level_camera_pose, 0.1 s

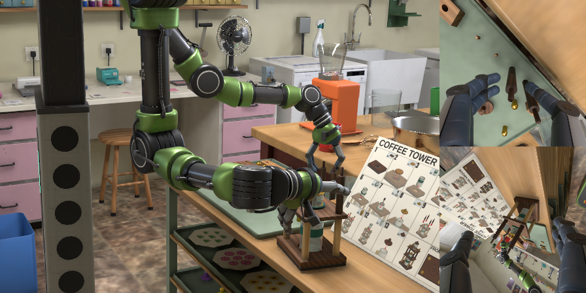R 214 500 1282, 39 62 68, -84 55 -3, 126, tips 0 -75 146, 12 74 147, -12 74 147. L 348 626 1958, 0 100 0, 92 0 -40, 41, tips 0 30 145, 12 -28 146, -12 -29 147. Base. Camera 725, 1 27 96, 100 -2 0
R553625570539562568416555497126t500500500i500500500m500500500 L587657739500600500592500460041t500500500i500500500m500500500 B500500500

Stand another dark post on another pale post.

L587657739500600500592500460033t500496500i500504500m500505500
